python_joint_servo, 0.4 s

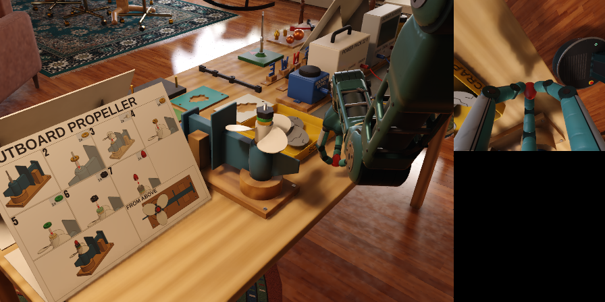R joints 28 21 78 -11 -59 -164, 502 -243 57, 0 -1 -100, -75 67 -1, 18, tips 0 -16 152, 16 9 152, -15 9 152. Torso joints 758. Base. Camera -204 387 674, 76 -35 -55, -41 -91 0
arm.servo_j([0.485, 0.359, 1.353, -0.186, -1.032, -2.860])
arm.gripper.move(0.018)
arm.move_thumb(0.000, -0.016, 0.152)
arm.move_index(0.016, 0.009, 0.152)
arm.move_middle(-0.015, 0.009, 0.152)
torso.move(0.758)
base.move(0.000, 0.000, 0.000)

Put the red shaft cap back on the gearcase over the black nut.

arm.servo_j([0.446, 0.362, 1.663, -0.148, -1.343, -2.928])
arm.gripper.move(0.003)
arm.move_thumb(0.000, 0.003, 0.142)
arm.move_index(-0.009, -0.006, 0.136)
arm.move_middle(0.011, -0.006, 0.135)
